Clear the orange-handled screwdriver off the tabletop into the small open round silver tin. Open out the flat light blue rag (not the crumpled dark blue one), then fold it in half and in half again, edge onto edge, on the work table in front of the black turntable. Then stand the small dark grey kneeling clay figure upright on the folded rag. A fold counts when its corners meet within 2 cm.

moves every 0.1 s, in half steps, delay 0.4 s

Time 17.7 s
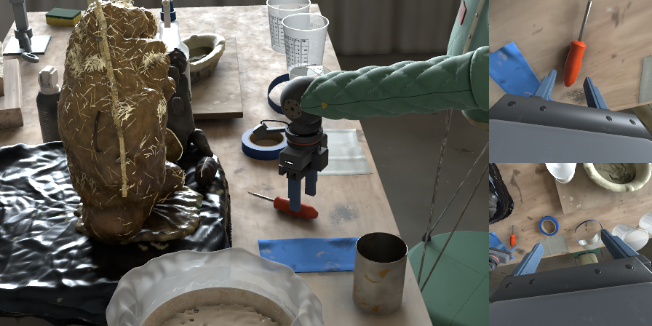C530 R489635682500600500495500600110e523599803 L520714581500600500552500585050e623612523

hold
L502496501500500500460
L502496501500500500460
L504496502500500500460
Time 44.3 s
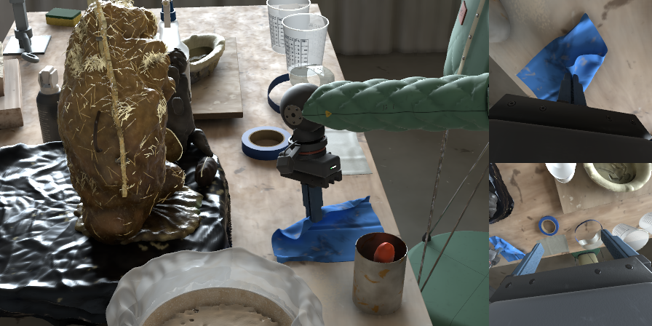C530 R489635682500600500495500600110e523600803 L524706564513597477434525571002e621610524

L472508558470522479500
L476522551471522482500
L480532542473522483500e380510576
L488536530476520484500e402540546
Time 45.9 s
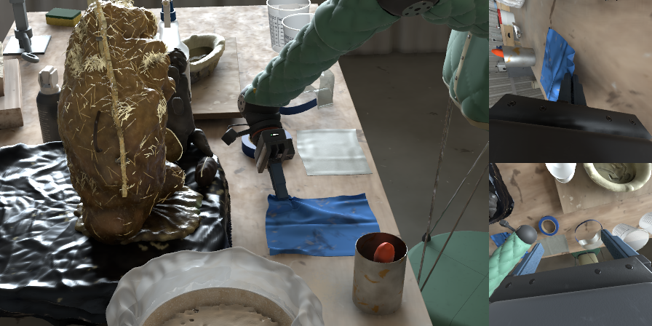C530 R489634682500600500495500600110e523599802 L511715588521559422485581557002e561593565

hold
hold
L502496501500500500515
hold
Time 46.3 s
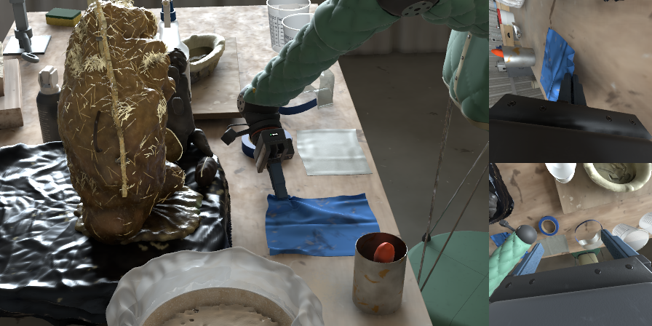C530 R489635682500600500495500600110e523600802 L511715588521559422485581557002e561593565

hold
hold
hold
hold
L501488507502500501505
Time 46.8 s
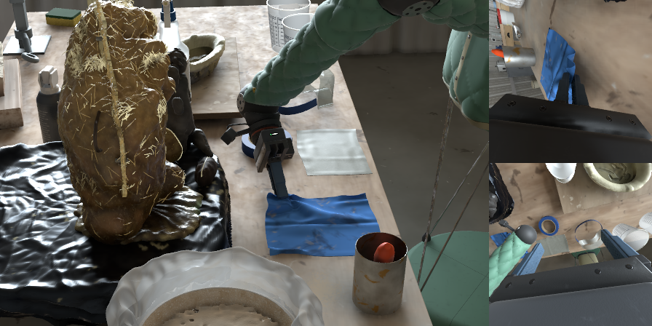C530 R489635682500600500495500600110e523599802 L511715588521559422485581557017e562593565

L501472516506502501500
L508464511519504502510e534480481
L520472490535508506500e578488438
L531482473547510509510e615508404
L534490465553510510500e628506408
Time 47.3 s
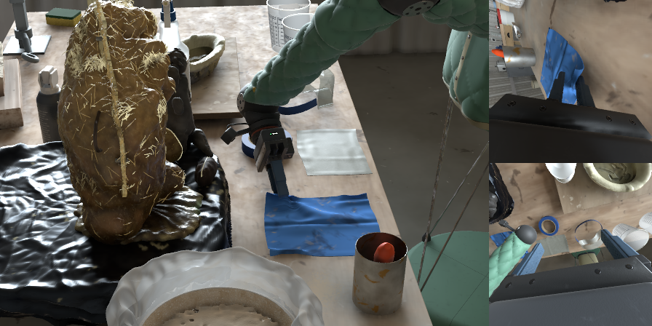C530 R489635682500600500495500600110e523599802 L511713589521560423485580558022e563592564

R502496501 L534492465554510508504e624496431
R500498504 L535496468549510508500e617502441
L540502468549510508500e618514443
L542508467549510508500e617528445
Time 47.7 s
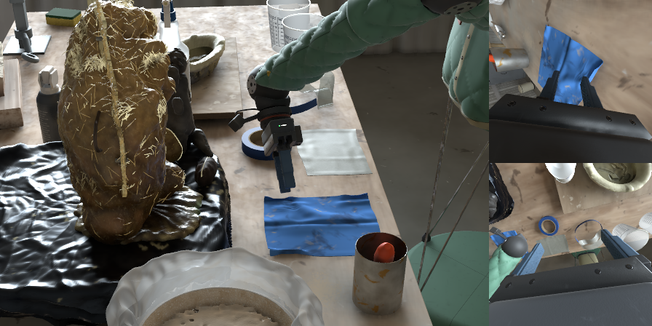C530 R490635682500600500495500600110e523600802 L515709586513580442486560579042e588589546

L542516467547510509500e608542450
L538526472543510507500e587550457
L524534483525506503503e534540476
L510536494
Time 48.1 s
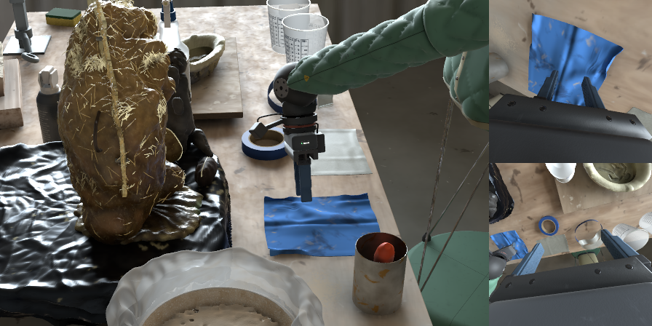C530 R489635682500600500495500600110e523600803 L523709578505597476491525596046e617592533

L504522502
R500498504
L504496502499500502497
hold
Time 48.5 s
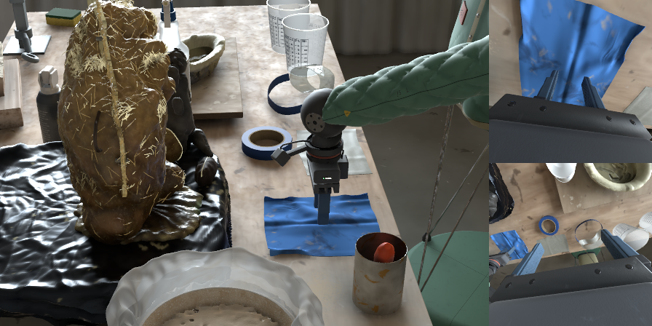C530 R490634682500600500495500600110e523600803 L529716573500600501496499600047e629600526

L504496500
L502496501500500500490
hold
L501496503498500499510
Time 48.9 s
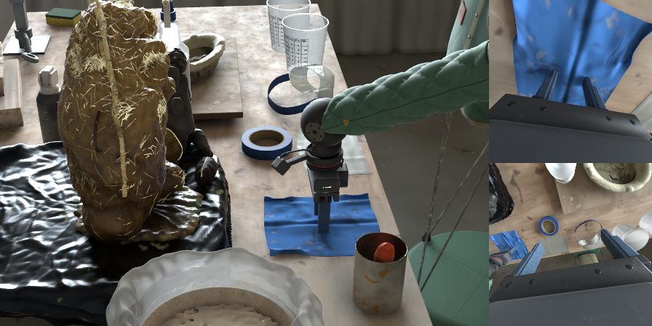C530 R489635682500600500495500600110e522600802 L529718573500600500496500600049e630600526

hold
L504496502500500500500
hold
hold
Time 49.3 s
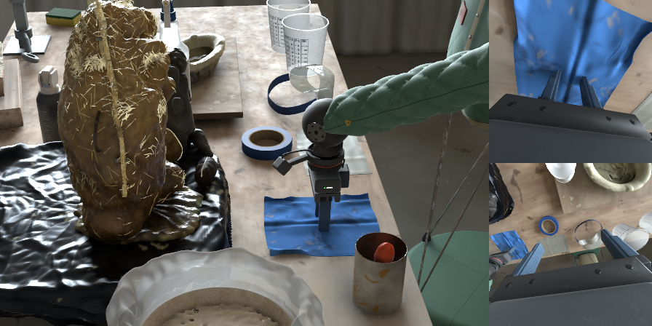C530 R489635682500600500495500600110e522600803 L529718573500600500496500600038e629600526

hold
L504498502
L504498500
L504500500500500500524
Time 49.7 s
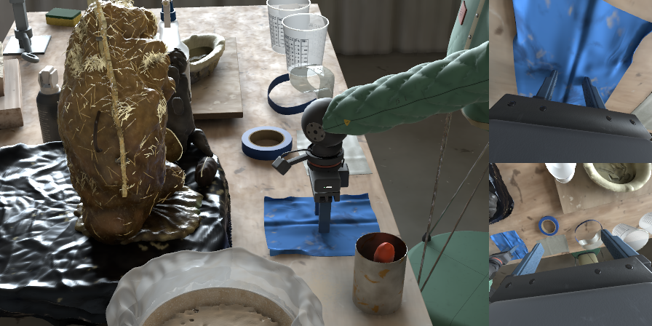C530 R489635682500600500495500600110e522600803 L529718573500600500496500600048e629600526

hold
L502500501
hold
L502500501
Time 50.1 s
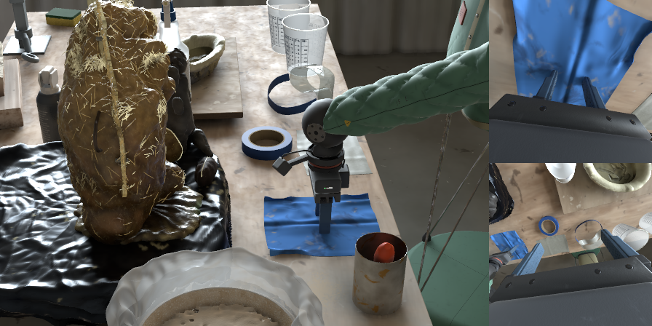C530 R489635682500600500495500600110e522600803 L530719573500600500496500600056e629600526

L508500502
L516500503
L519500502
hold
hold
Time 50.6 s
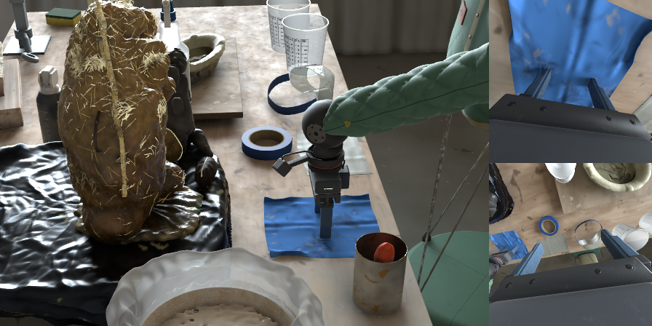C530 R489635682500600500495500600110e522600802 L530719573500600500496500600072e630600526

hold
L497474492500500500496
L486454478502500501490
L467462453502498501483
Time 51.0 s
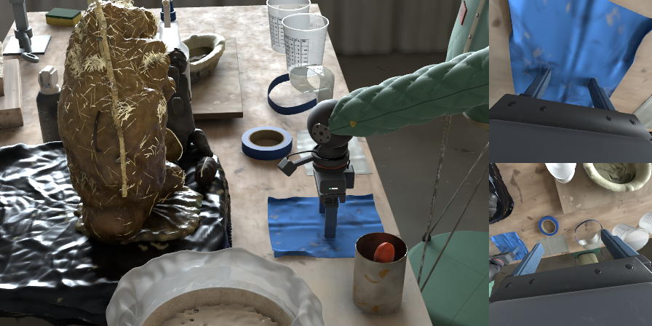C530 R489635682500600500495500600110e522600802 L532719573500600500496500600072e631601525

L451482430500498500478
L442492417500500500500
L444498418500500500494
L459508438e458516500
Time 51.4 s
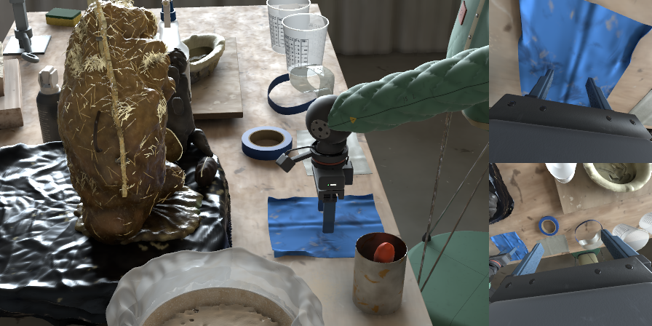C530 R489635682500600500495500600110e522600803 L529714569500600501496499600054e634601525

L473516458e462512502
R505496504 L489510481e471508501
Le479502503
hold
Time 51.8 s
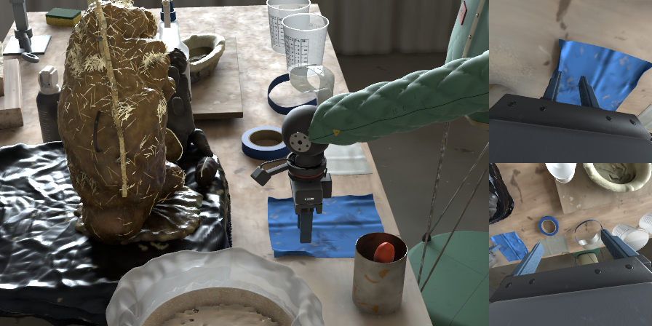C530 R489635682500600500495500600110e522600803 L517713552500600502495498600034e629605524

hold
L502498501502500501500
L502508501
L502516501
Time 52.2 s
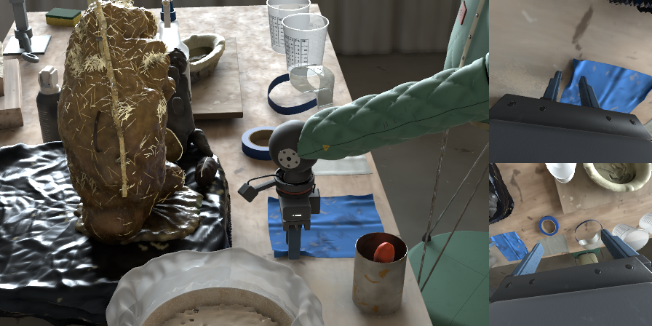C530 R489635682500600500495500600110e523600803 L514716548500600501495499600034e627605524

L502510501500502500500
L504502502
L504500502
hold
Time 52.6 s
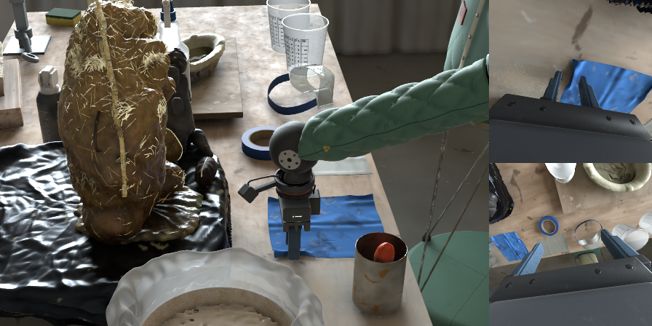C530 R489635682500600500495500600110e523600803 L514717548500600502495498600034e626607524

L502498501
L502500501500500500466
hold
hold
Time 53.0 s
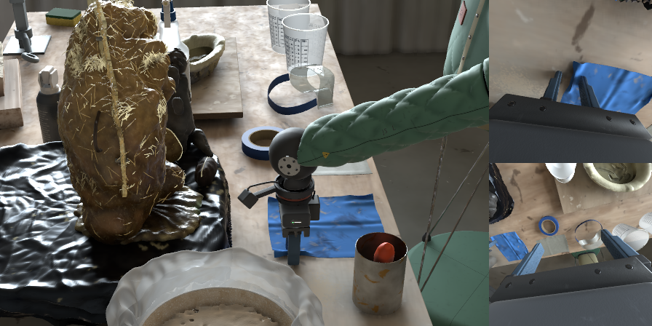C530 R489635682500600500495500600110e523600803 L514719548500600502496498600034e626607524

hold
L504498502
hold
hold
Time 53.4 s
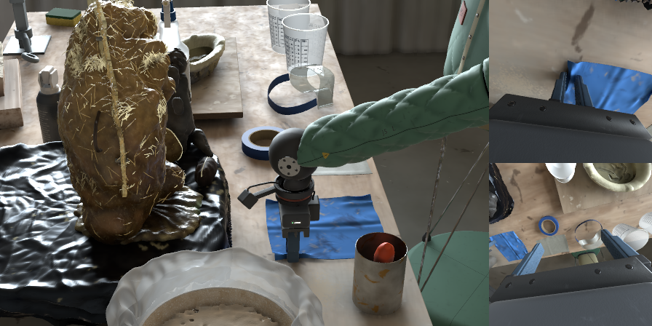C530 R489635682500600500495500600110e522600803 L514719548500600503496497600002e626607524

hold
L502476510483500499500
L501454521468500498500
L499442535462502500500
L500446542465502499500
L498452550465502499500
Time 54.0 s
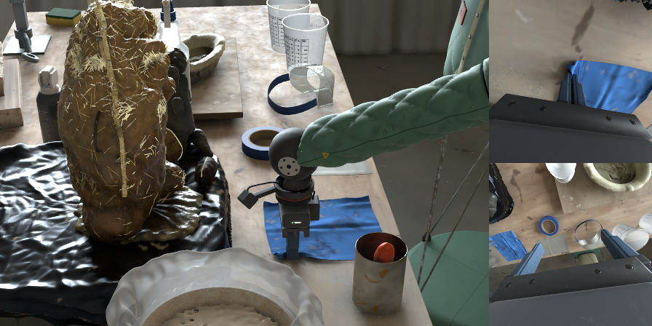C530 R489635682500600500495500600110e523600803 L514719548500600501496499600002e624604525

L498464555465500499500
L496474560465500499500e408444571
L497482563467502500500e414482550
L497494563468502498500e416516528
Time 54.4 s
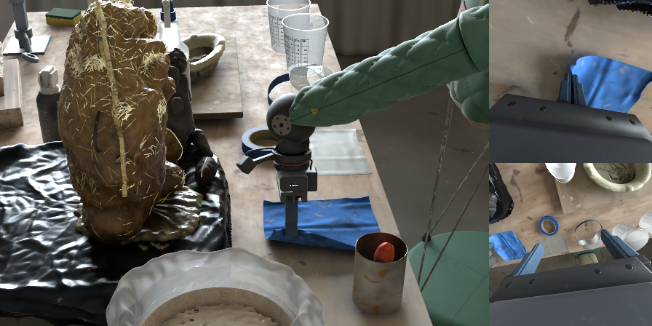C530 R489635682500600500495500600110e523600803 L513708556500597474497526597002e613583538

L497502563465500499500e406532526
L497514558465500499500e398542529
L497524554465502499500e391550532
L498530541467502500500e399554530
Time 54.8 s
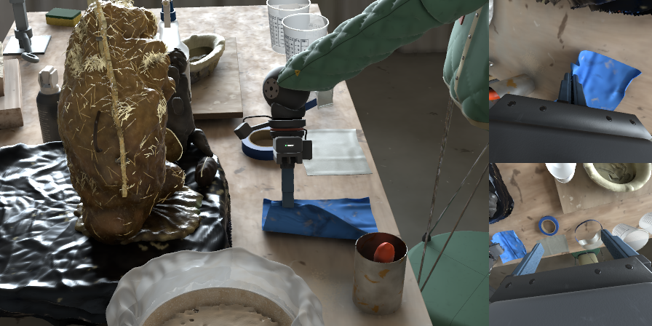C530 R489635682500600500495500600110e522600802 L512703569500587450498550587002e597577550

L500530527471502500500e415556526
L500528518476502500500e429558519
L500526513478500500500e438556515
L503514508487500500500e459540511
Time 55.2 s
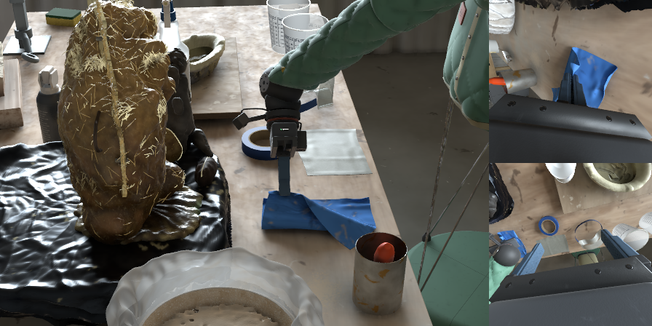C530 R489635682500600500495500600110e522600802 L511708581501571429499571571002e578585556

L503502504
hold
hold
hold
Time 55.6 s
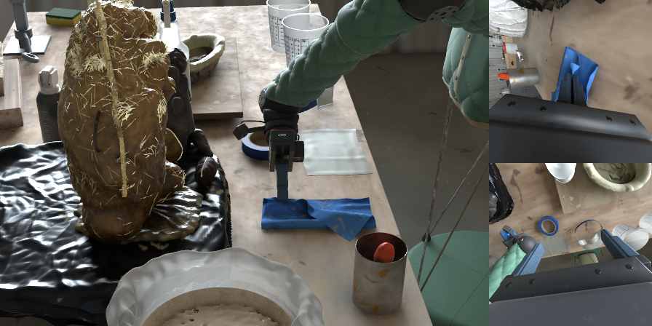C530 R489635682500600500495500600110e523600802 L511715584500557418499582557002e567595558

L501498507
L501498512
L502496510
L502496505500500500515
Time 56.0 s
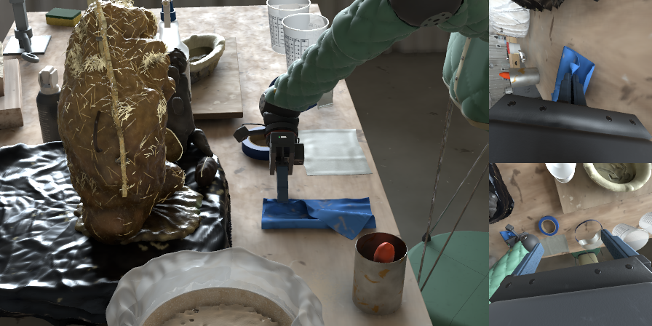C530 R490634682500600500495500600110e523600802 L511715584500557418499582557002e567595558

L502496501
hold
hold
L503492504500500500503
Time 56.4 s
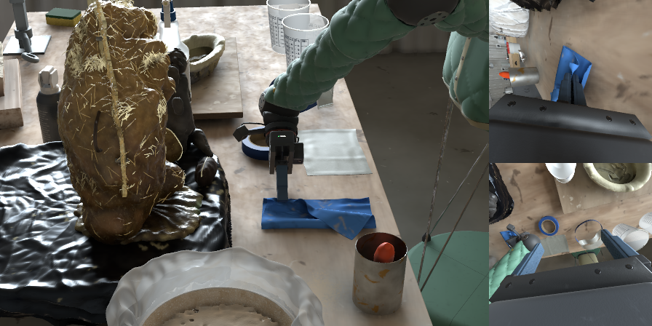C530 R489635682500600500495500600110e523600802 L511715586500557418499582557002e566595559

L505478513
L511466519505504498505
L522462500522516491500
L534464474538528485504
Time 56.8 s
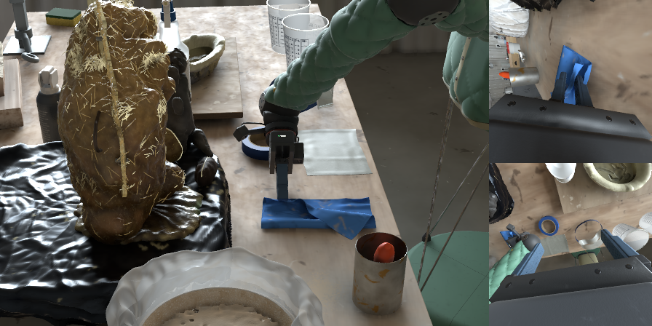C530 R489635682500600500495500600110e523600802 L511715586500557418499582557020e566595559

L541470460543530485500
R504496500 L542476458541530484504
L540482463538530485500
R497500505 L537488469536528486500
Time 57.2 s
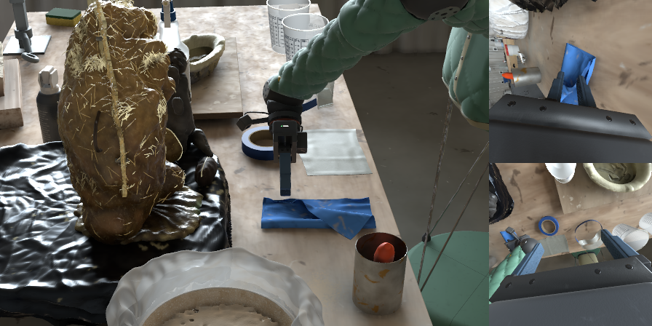C530 R489635682500600500495500600110e522600802 L514709586497566425509575565029e583592548

L538494472534526485500e620596431
L540502472533524487500e607610443
L539508474529522490500e592614455
L541508475528520489500e577624468
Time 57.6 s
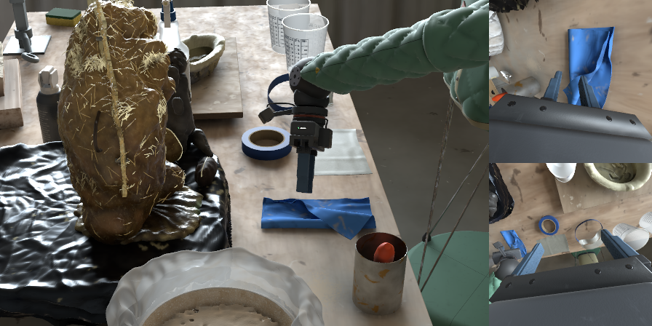C530 R490634682500600500495500600110e523600802 L523704577491586450533550580033e616604527

L536510480523518489500e559626479
L532512484520516492500
L528512487520514492500
L528514487520514492500e531612506
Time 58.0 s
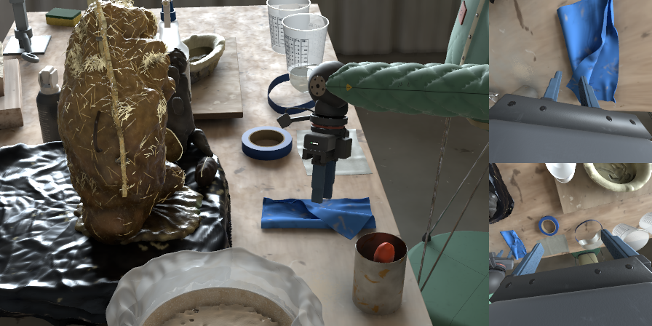C530 R490635682500600500495500600110e522600803 L531706571493596474551526582033e640632516

L528518487517514493500e530580508
L525524490514512493500e523552507
L519524493511508496500e515532505
Le504508502
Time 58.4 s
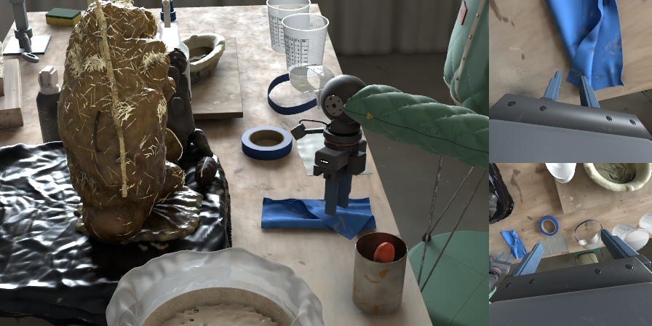C530 R489635682500600500495500600110e522600803 L537709568497600491562509578033e651667515

L504500500
L502496501
hold
L502498501500504500500
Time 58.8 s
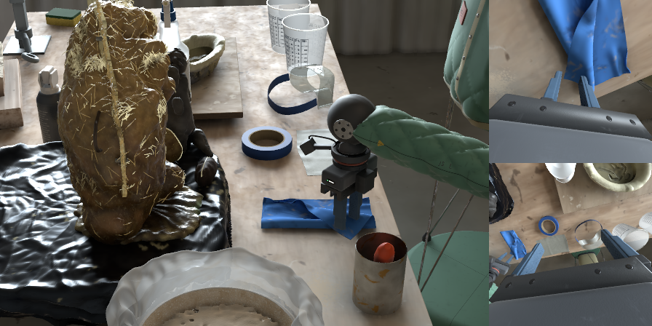C530 R489635682500600500495500600110e522600803 L541714565501600501568499573033e656678517

L501506498501512498500
L502510496501516498500
L501504498500518500500
L502502501500516500500
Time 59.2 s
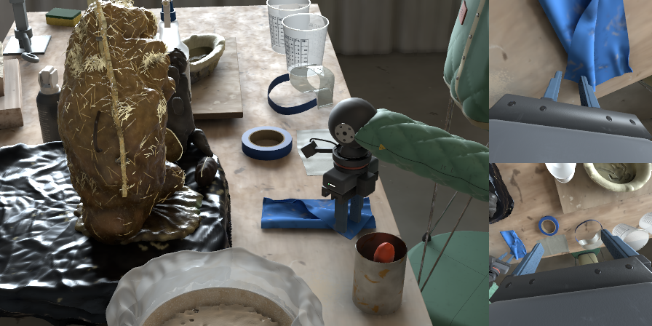C530 R489635682500600500495500600110e522600803 L541714565501600501569499573033e656678517

L504504502
L504506502
L503504504
hold
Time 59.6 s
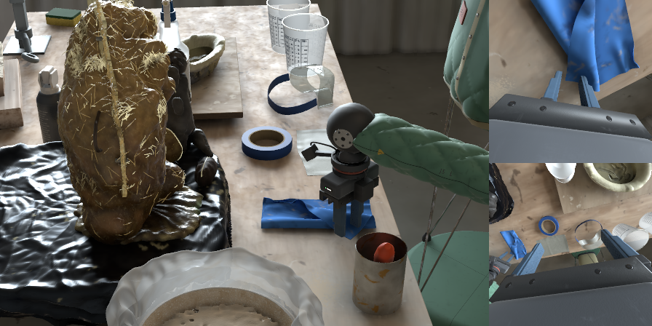C530 R489635682500600500495500600110e522600803 L541716564502600501577498564033e656678516

L504500502
hold
L502500501
L502500501500500500467
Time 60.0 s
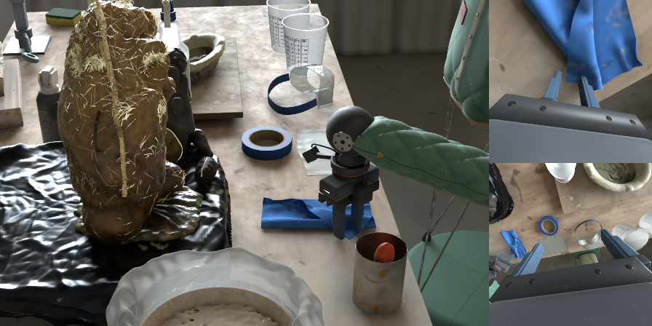C530 R489635682500600500495500600110e522600803 L541718564502600501578498563033e656678517

hold
hold
hold
hold
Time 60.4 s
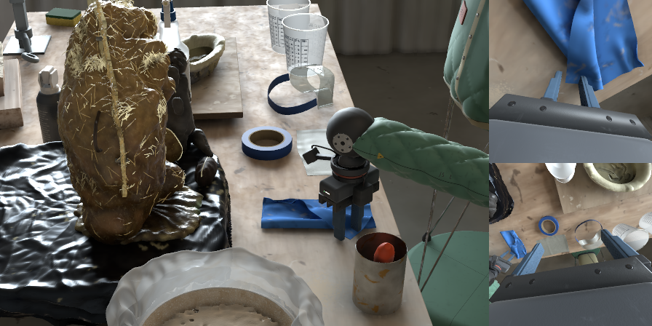C530 R489635682500600500495500600110e522600803 L541719564502600501578498563033e656678517

hold
hold
hold
hold
hold
